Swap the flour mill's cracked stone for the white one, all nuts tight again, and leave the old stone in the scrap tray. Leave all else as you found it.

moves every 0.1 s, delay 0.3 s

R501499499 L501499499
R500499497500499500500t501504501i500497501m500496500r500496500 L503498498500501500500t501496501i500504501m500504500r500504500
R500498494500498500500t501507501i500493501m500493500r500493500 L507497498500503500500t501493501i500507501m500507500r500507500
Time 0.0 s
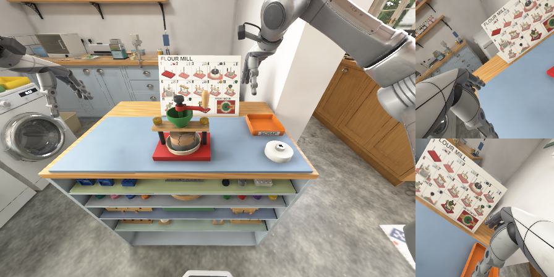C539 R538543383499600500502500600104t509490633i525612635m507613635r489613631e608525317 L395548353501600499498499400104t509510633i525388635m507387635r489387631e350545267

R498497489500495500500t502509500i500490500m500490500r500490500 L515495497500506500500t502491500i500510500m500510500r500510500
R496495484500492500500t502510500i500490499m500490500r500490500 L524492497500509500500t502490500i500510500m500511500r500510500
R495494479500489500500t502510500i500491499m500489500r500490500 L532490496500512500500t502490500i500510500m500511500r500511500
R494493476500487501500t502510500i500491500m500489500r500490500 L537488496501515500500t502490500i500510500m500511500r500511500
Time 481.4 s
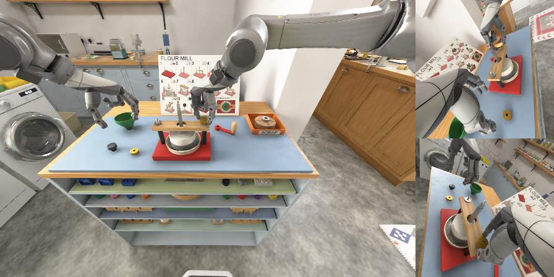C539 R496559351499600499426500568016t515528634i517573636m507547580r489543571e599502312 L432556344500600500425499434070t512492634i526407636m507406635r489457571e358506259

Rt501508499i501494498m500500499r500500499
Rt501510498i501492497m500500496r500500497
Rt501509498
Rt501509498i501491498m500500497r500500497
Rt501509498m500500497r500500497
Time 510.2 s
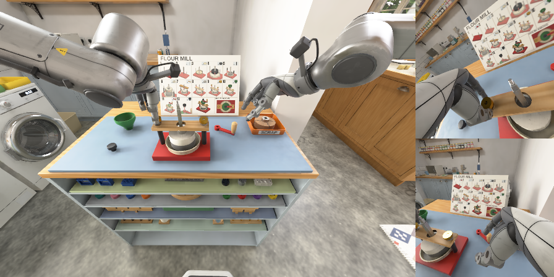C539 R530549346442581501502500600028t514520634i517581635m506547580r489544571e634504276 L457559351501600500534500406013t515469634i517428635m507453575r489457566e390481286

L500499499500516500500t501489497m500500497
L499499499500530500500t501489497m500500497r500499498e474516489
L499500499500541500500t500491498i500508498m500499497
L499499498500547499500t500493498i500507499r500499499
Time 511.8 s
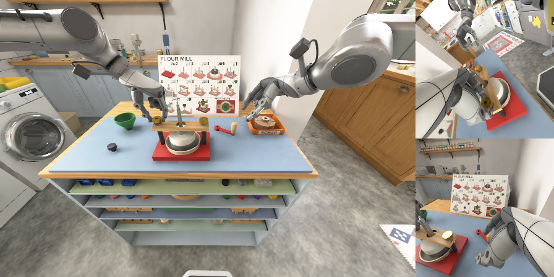C539 R530550346442581501502500600028t514520634i517581635m506547580r489544571e634504276 L457559350499600501400499509012t516468634i516428635m507452568r489453560e375506293

L500499498499523501500t500491497
L500499498499512501500t500491498
Lt499494499i501507499
Lt499497499i501503499m500500501r500501501
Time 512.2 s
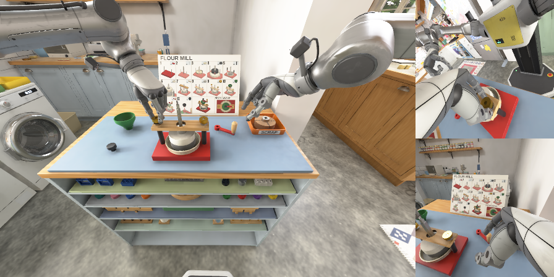C539 R530549346442581501502500600028t514520634i517581635m506547580r489544571e634504276 L457559350500600501421500562012t516468634i516429635m507452568r489453560e383509304

Lt499496499m500500503r500501502
Lt499497499i500503499m500500502
Lt500499500i500501500m500500499r500499500
Lt500500501i500500501r500499498
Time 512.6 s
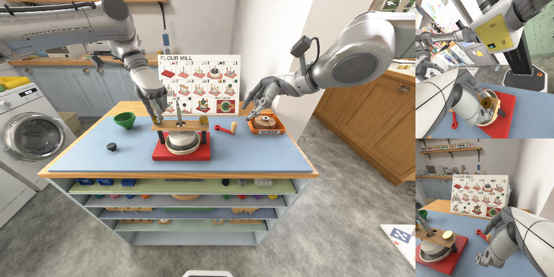C539 R530549346442581501502500600028t514520634i517581635m506547580r489544571e634504276 L457559350500600500426500567013t515469634i517429635m507452568r489454561e384509306

Lt500501500i500499500
Lr500500499
Li500499500
Lt500503500i500497500
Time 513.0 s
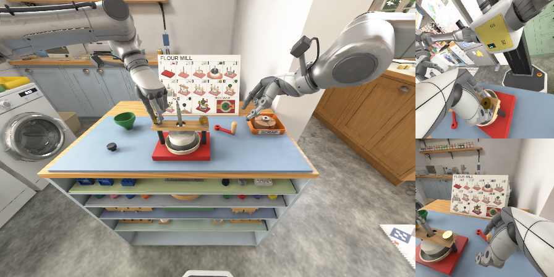C539 R530549346442581501502500600028t514520634i517581635m506547580r489544571e634504276 L457559350499600500426500567015t515470635i516428635m507452568r489453561e384509306

Lt499504500i500496500
Lt499504500i500497500m500500502r500501502
Lm500501506r500502505
L499499498500499500500t500502500i500499500m500500506r500501506
L500499499500494500500m500500507r500501506
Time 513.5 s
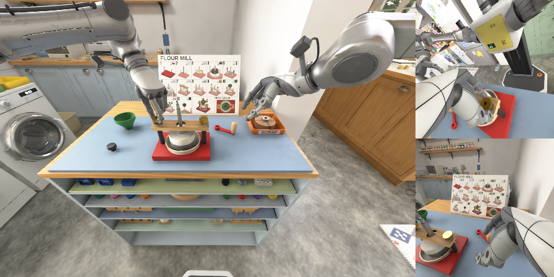C539 R530549346442581501502500600028t514520634i517581635m506547580r489544571e634504276 L457559350499600500426500567021t514474634i516424635m507452568r489453560e384509306

L500499499500485500500m499500506r500501505
L500500499500471500500m499501505r500502505e484493481
L499499498501459500500m500500502r500501503
L499499498501453500500m500500502
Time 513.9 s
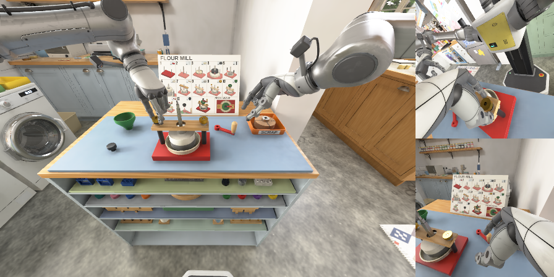C539 R530549346442581501502500600028t514520634i517581635m506547580r489544571e634504276 L458559350499600499420500560022t514476634i516423635m507452577r489456568e383509304

L499499498501452499500m500500501e479487464
L499499499501451499500
L500498499501451500500
L500499499501451500500e495483471
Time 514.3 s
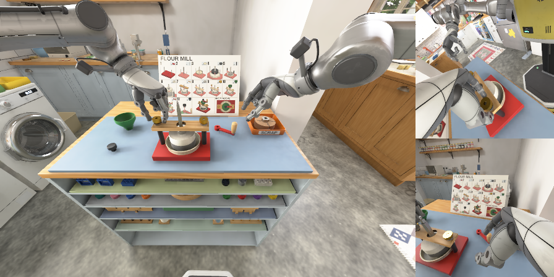C539 R530549346442581501502500600028t514520634i517581635m506547580r489544571e634504276 L458560350498600499400498502022t514476634i517423635m507453580r489457571e374504291

L501498498502452499500
L501498498502452499500
L501498498502452499500
L501499499501451500500e515484506
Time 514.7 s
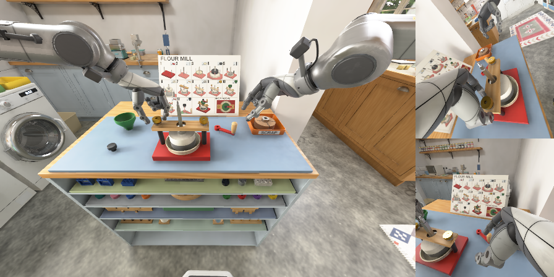C539 R530549346442581501502500600028t514520634i517581635m506547580r489544571e634504276 L457559351499600498422498437022t514476634i517423635m507453580r489457571e371497279

L501500499501451500500
L501499499501451501500e532475518
L501499499501453501500
L501498499501464501500
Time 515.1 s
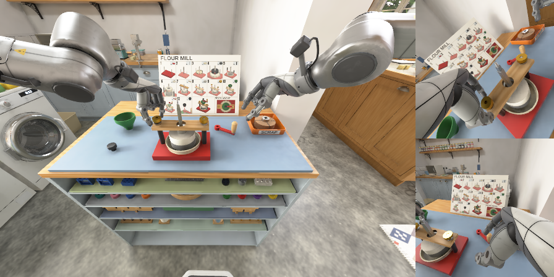C539 R530549346442581501502500600028t514520634i517581635m506547580r489544571e634504277 L457559350501600498480498402022t514476634i517423635m507453580r489457571e376491280

L500498499501477501500
L499499499500489501500
L499499499500496501500
L499499499
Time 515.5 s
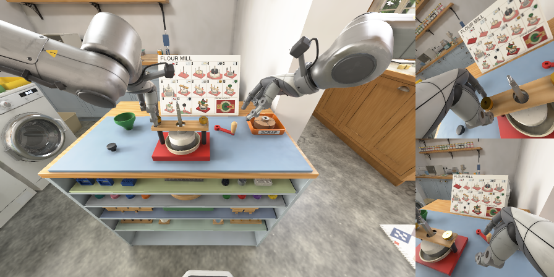C539 R530549346442581501502500600028t514520634i517581635m506547580r489544571e634504276 L457559350502600500531499405022t514476634i517423635m507453580r489457571e387483285

hold
Lt500498500
Lt501495500i500504500
hold
Lt501496500
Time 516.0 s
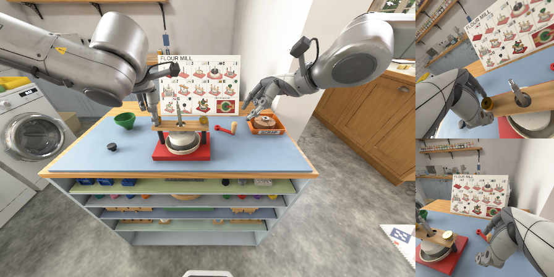C539 R530549346442581501502500600028t514520634i517581635m506547580r489544571e634504276 L457559350501600500534499406022t514476634i517423635m507453580r489457571e389482286

Lt501496500i500504500
hold
Lt500501500i500504500
Lt500497499i500502499
Lt501492498i501506498m500500497r500500498
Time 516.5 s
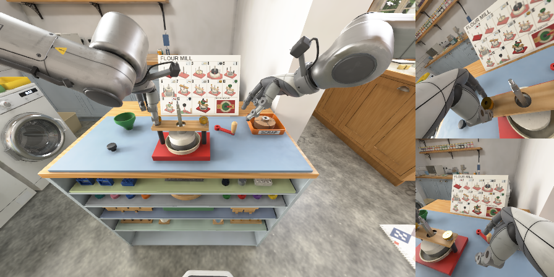C539 R530549346442581501502500600028t514520634i517581635m506547580r489544571e634504276 L457559351501600500534499406014t515471634i517427635m507453580r489457571e389482286

Lt501489498i501509498r500500497
Lt501490497m500500496r500500497
L500499499500501500500t501490498i501509498m500500497r500500497
L500499499500507500500t501489497i501510497m500500497r500500497
L500499499500515500500t501489498m500500497r500500497e488506495
L500500499500528500500t501489498m500500497r500500497
L500499499500540500500t500489498m500500497r500499497
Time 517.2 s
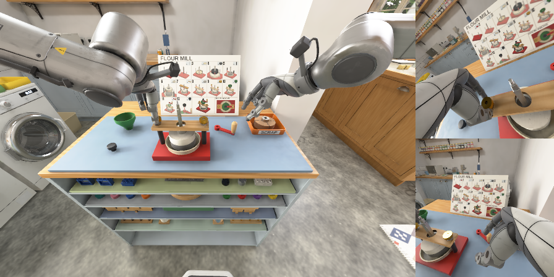C539 R530549346442581501502500600028t514520634i517581635m506547580r489544571e634504276 L457559350501600499533499406013t515469634i517428635m507453575r489456567e388483286

L499500499500547499500t501490497m500500497r500499497e466526483
L500500499500549499500t501490497i502511498m500500497
L500500499500549499500t500490497m500499497r500499498
L500500499500548499500t500491498
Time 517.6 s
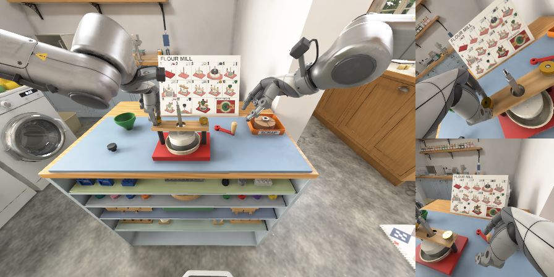C539 R530550346442581501502500600028t514520634i517581635m506547580r489544571e634504277 L458559350499600499489499401012t515468634i516428635m507453571r489456563e377490280

L499500500500547499500t500491497m500499499r500498499e492518509
L499500500499548499500t500491497
L500500499499549499500t500490497
L501500499499549499500t500491498i501511497
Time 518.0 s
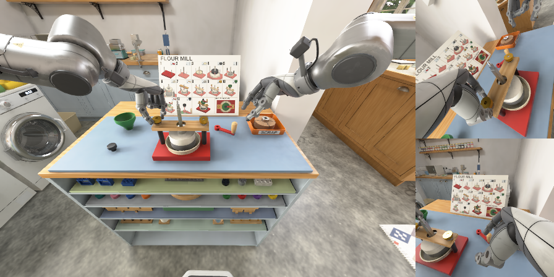C539 R530549346442581501502500600028t514520634i517581635m506547580r489544571e634504277 L458559350499600500428499431012t516468634i517428635m507452568r489455561e370497279

L500500498499548500500t499491498
L501500498498549500500t499491498e521514540
L501500498498549501500t500492498
L501500498498547501500t499492498
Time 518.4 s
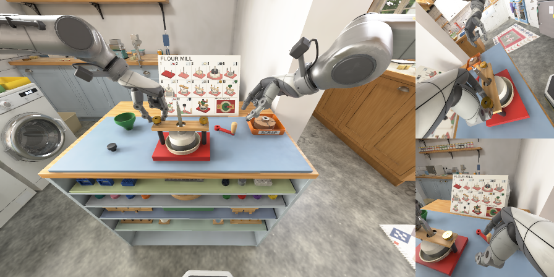C539 R530550346442581501502500600028t514520634i517581635m506547580r489544571e634504276 L457559351500600501400500492012t516468633i516428635m507452568r489453560e372505290

L501500497499537501500t499491498e525508530
L501499497499524501500t499491498
L500499497499511501500t499491498
Lt499492498i501508498
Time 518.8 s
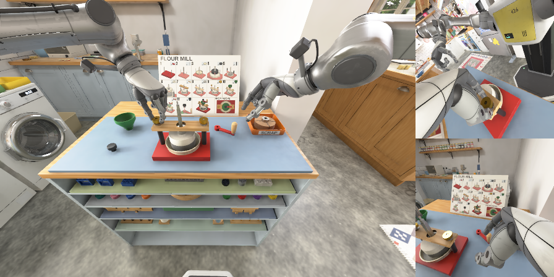C539 R530550346442581501502500600028t514520634i517581635m506547580r489544571e634504276 L457559350500600501417500555012t516468634i516428635m507452568r489453560e382509303

Lt499490497i501509498
Lt499489497i502509498
Lt499492498i501507498
L500499498t500497500i501502500
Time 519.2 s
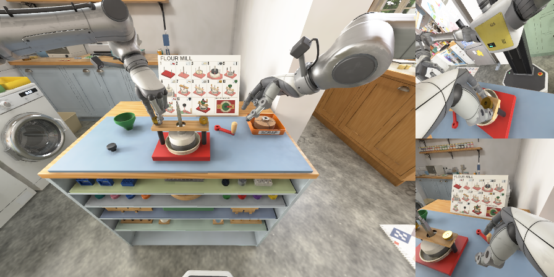C539 R530549346442581501502500600028t514520634i517581635m506547580r489544571e634504276 L458559350500600500425499567012t515469634i516429635m507452568r489453560e384510306

Lt500501500i499500500
Li500499500
Lt500501500
Li500499500
Lt500503500i500497500
Lt499504500i500496500
Li500498500m500500501
Lt500503500i500498500m500501506r500502505
Lr500503507
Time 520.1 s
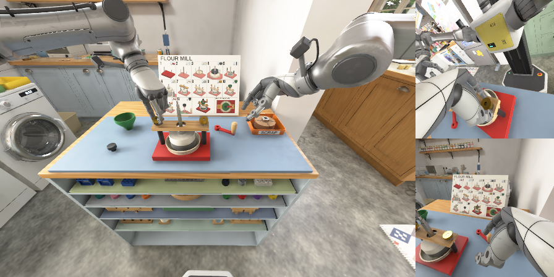C539 R530549346442581501502500600028t514520634i517581635m506547580r489544571e634504276 L458559350499600500425499567018t515472634i516426635m507452568r489453560e384509306

L500499499500494500500m500500507r500503507
L500499499500486500500i500499500m500500506r500501506
L499499499500472500500m500500502e484494481
L499499498500459500500m500500502
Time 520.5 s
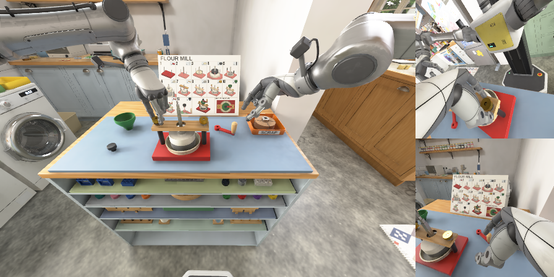C539 R530549346442581501502500600028t514520634i517581635m506547580r489544571e634504276 L458559350499600500425499566022t514476634i516423635m507453573r489456566e384509305

L498499498501453500500m500500502r500500501
L499499497501452499500e479487462
L499499498501451499500m500500502
L500499499501451500500
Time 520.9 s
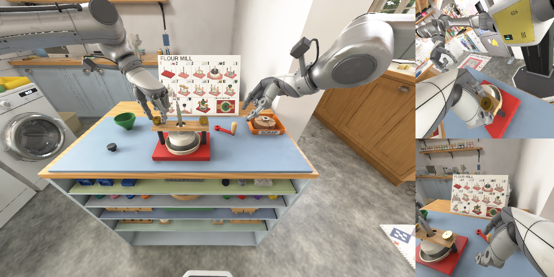C539 R530550346442581501502500600028t514520634i517581635m506547580r489544571e634504276 L458559350498600499404499527023t514476634i516422635m507453578r489456571e375506295

L500499499501452500500e494483473
L500499499502452499500
L501498498502451499500
L502499497502452500500
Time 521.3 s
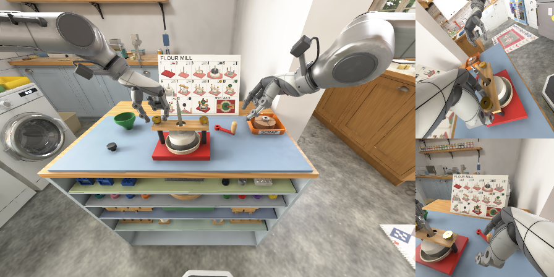C539 R530549346442581501502500600028t514520634i517581635m506547580r489544571e634504276 L457559350498600498409498460023t514476634i516422635m507453580r489457571e371499281

L501499498501452500500e515484507
L501499499501451500500
L501499500501451501500
L501499500501454501500e538474520
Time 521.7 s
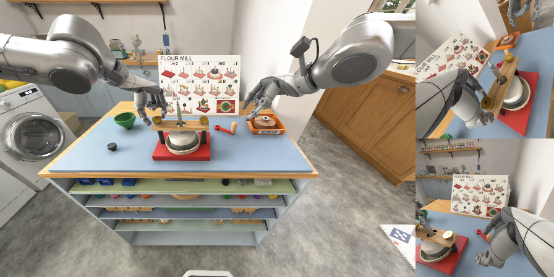C539 R530549346442581501502500600028t514520634i517581635m506547580r489544571e634504277 L458559350500600498455498411023t514476634i516422635m507453580r489457571e373493279

L500499500501464501500
L499499499501477502500
L499499498500489502500
L499499499500496501500
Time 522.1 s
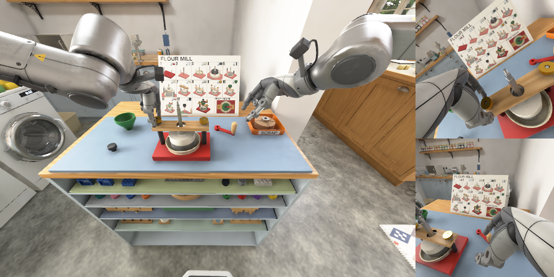C539 R530550346442581501502500600028t514520634i517581635m506547580r489544571e634504276 L458559350502600499520499402023t514476634i516422635m507453580r489457571e385485285

hold
hold
hold
hold
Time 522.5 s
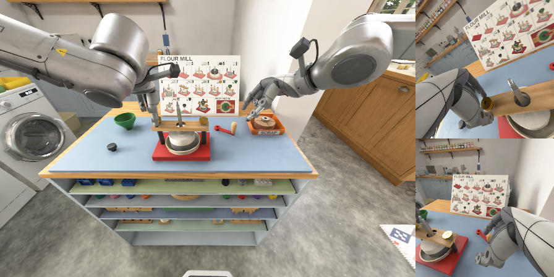C539 R530550346442581501502500600028t514520634i517581635m506547580r489544571e634504276 L458559351501600499534499406023t514476634i516422635m507453580r489457571e389483287

Lt501496500i500502500
Lt501495500i500504500
Lt501495500
Lt501496500i500504500
Lt501496500i500504500
Lt500501500i500504500
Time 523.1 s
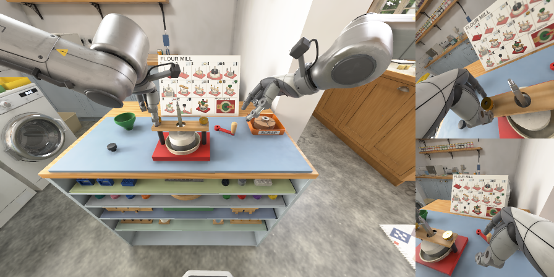C539 R530550346442581501502500600028t514520634i517581635m506547580r489544571e634504276 L457559351501600499534499406017t515472634i516425635m507453580r489457571e389483287

Lt500499500i500501500
Lt501494499i501505499m500500499r500500499
Lt501489497i501509497m500500496r500500497
Lt501489497i501510497
Lt501489497i501511497m500500497r500500497
Lt501489498m500500497r500500497
Lt501489498m500500497r500500497
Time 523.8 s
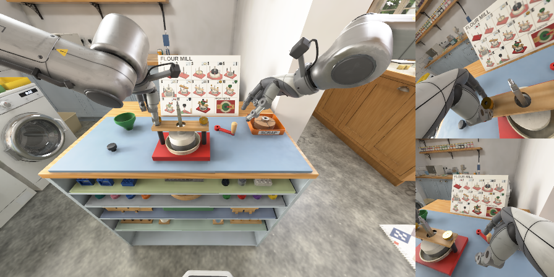C539 R530550346442581501502500600028t514520634i517581635m506547580r489544571e634504277 L457559350501600499534499406013t515469634i516428635m507453577r489457569e389483287

Lt501489498m500500497r500500497
Lt501489497m500500497r500499497
L500499499500503500500t500494498i501505499m500500497r500499497
L500499499500509500500t500496499i501504500m500499498
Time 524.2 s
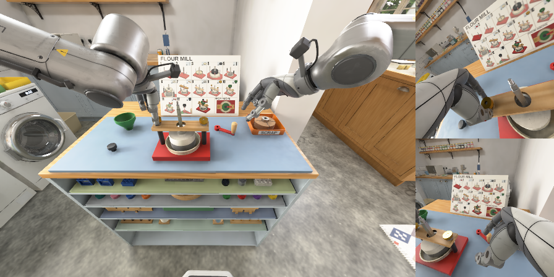C539 R530550346442581501502500600028t514520634i517581635m506547580r489544571e634504277 L457559351501600499534499406013t515469634i516428635m507453573r489457565e389483287

L500500499500521500500t500495499r500499500
L500500498500535499500t500495499i501505499m500500501e469521486
L499500498500545499500t500494499i501506499
L498500498500549499500t500494498i501507498
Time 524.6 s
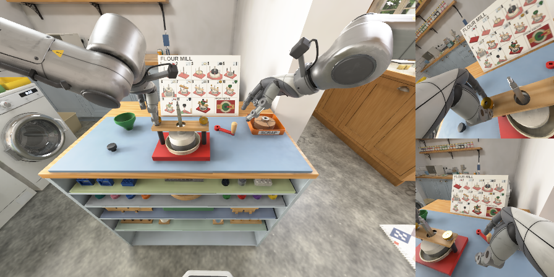C539 R530550346442581501502500600028t514520634i517581635m506547580r489544571e634504276 L458559351500600499520499402014t515470634i516427636m507452570r489455562e385485285

L498500499500549499500t500494499i501508498m500499499r500499499e476519486
L499500499500549499500t500493498i501510497m500499498
L499500500500547499500t500492498i502511497m500499498r499499498
L499500500500547499500t500491498i502512497m500500498
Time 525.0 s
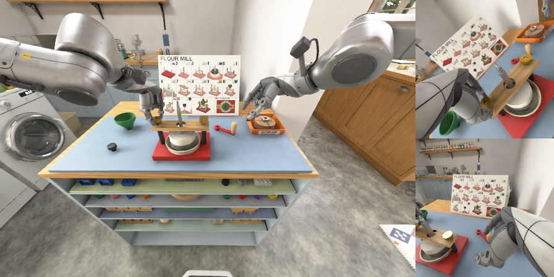C539 R530549346442581501502500600028t514520634i517581635m506547580r489544571e634504276 L458559350499600499456498410012t516468634i516428635m507452571r489454563e373494279

L499499500500547499500t500491498
L500499499499548499500t500491498
L500499499499549499500t500492498i501511498e512515534
L501500499499549499500t499492498
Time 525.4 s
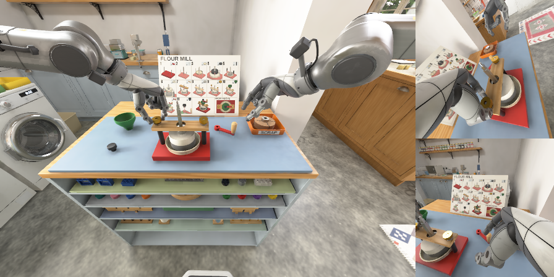C539 R530549346442581501502500600028t514520634i517581635m506547580r489544571e634504277 L457559350499600500410499457011t516467634i517428635m507452568r489454561e370499282

L501500499499549500500t500492498
L500500499499549500500t500491498i502511497e528513541
L501500499499543500500t500491498
L501499499499531501500t500491498
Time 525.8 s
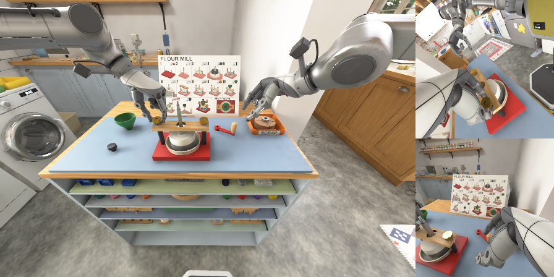C539 R530550346442581501502500600028t514520634i517581635m506547580r489544571e634504276 L457559350499600501403499525012t516468634i516429635m507452568r488454561e376506295

L500499499499518501500t500490497i501510497
L500499498499508501500t500490497
Lt500492498i501508498
Lt499496499i500505499
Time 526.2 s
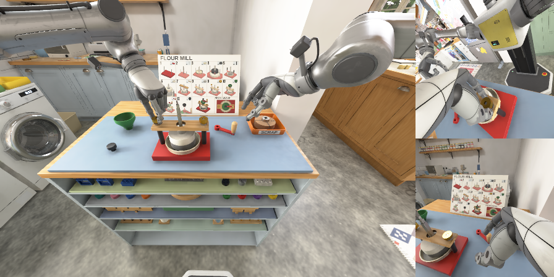C539 R530549346442581501502500600028t514520634i517581635m506547580r489544571e634504276 L457559350500600501424499565012t515468634i517429635m507452568r488454561e383508305

Lt499496499i500503499m500500501r501501501
Lt499498500i500502500r500500501
Lt500499500i501500500m500500499r500499500
Lt500499500m500500499r499499499
Lt500500499i500499500
hold
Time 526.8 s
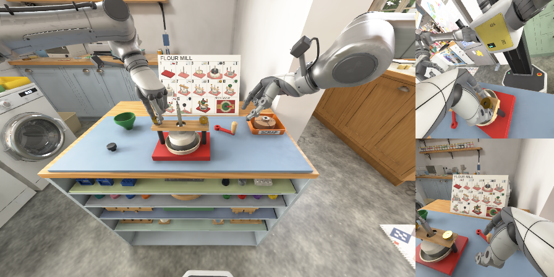C539 R530549346442581501502500600028t514520634i517581635m506547580r489544571e634504276 L457559350499600500426499567014t515470634i517428635m507452568r489453561e384509306

Lt500501500i500499500
Lt499504500i500496500
Lt499506500i500496500m500501506r501502504
Lm500502508r501501505
Lt500502500i500498500m499502508r501501506
L500499499500497500500m499500506r500501506
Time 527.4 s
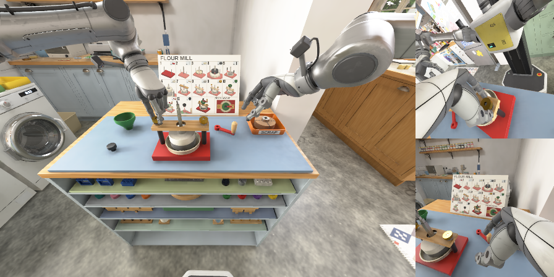C539 R530549346442581501502500600028t514520634i517581635m506547580r489544571e634504276 L457559350499600500426499567020t515474634i516424635m507452569r488454561e384509306

L500500499500491500500m500499504
L499500499500481500500m500500502r500501504e489495487
L499499499500467500500m500499502r500501502
L499499498501456500500
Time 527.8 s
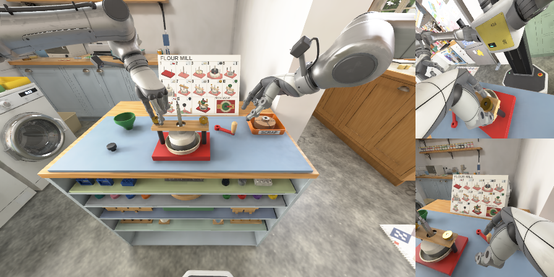C539 R530549346442581501502500600028t514520634i517581635m506547580r489544571e634504276 L458559350499600500422499563022t514476634i517422635m507454578r489456569e383508305

L500499498501452499500e477488463
L500498498501451499500
L500498499501451499500
L500498499501451500500e491482468
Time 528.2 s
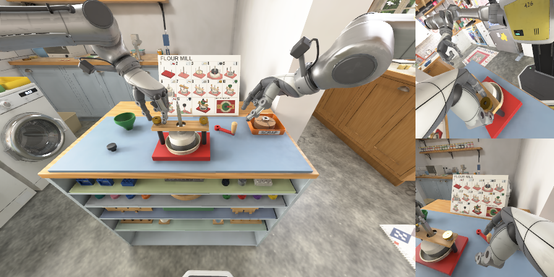C539 R530549346442581501502500600028t514520634i517581635m506547580r489544571e634504276 L458560350498600499401498512023t514476634i517422635m507453580r489456571e375504293

L500499498501453500500
L501498498502454499500
L501499498502454499500
L501499498502454500500e510485498
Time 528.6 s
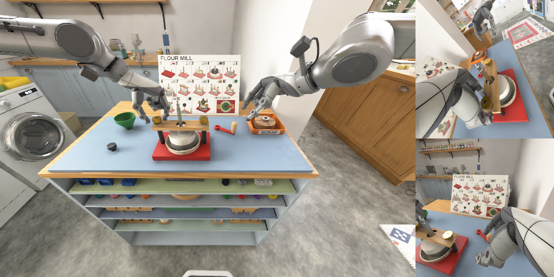C539 R530549346442581501502500600028t514520634i517581635m506547580r489544571e634504276 L457559351498600498416497446023t514476634i517422635m507453580r489457571e371497280

L500499498501453500500
L500499499501451500500
L501499500501451501500e534474519
L501499500501455501500
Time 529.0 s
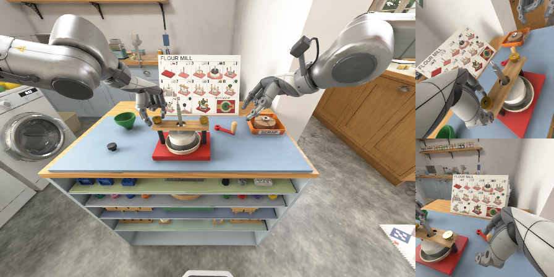C539 R530549346442581501502500600028t514520634i517581635m506547580r489544571e634504277 L458559350501600498466498406023t514476634i517422635m507453580r489457571e375491278

L501498499501467501500
L500498498501479501500
hold
L499499498500497501500
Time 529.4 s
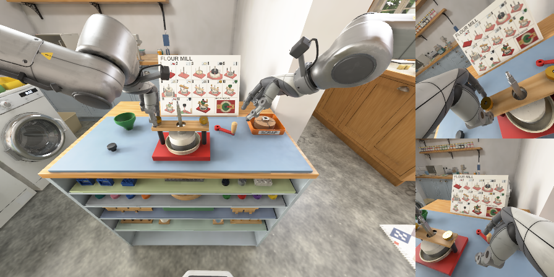C539 R530550346442581501502500600028t514520634i517581635m506547580r489544571e634504276 L457559351502600499526499403023t514476634i517422635m507453580r489457571e386483284

hold
hold
Lt500498500i499502500
Lt501496500i500505500
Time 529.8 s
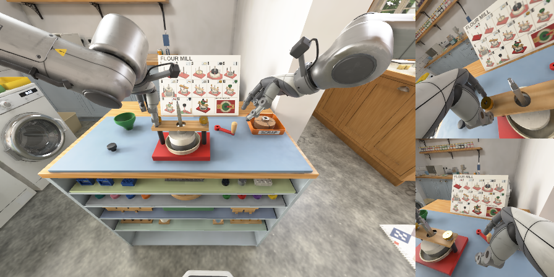C539 R530549346442581501502500600028t514520634i517581635m506547580r489544571e634504276 L458559350501600500534499406023t514476634i517422635m507453580r489457571e390481285

Li500505500
Lt501496500i500505500
Li500501500
Lt501497501
Lt501497501
